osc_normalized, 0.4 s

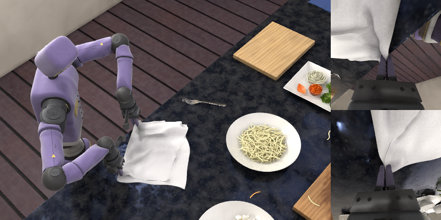R 255 -251 28, 14 -3 -99, 96 -22 14, 2. L 314 -6 28, 14 -4 -99, -96 23 -15, 2. Camera 503 -1168 1440, -3 66 -75, 100 -3 -6

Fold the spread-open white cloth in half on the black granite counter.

[-0.001, 0.003, 0.003, 0.000, 0.000, 0.000, 0.61, 0.004, -0.003, 0.003, 0.000, 0.000, 0.000, 0.50]
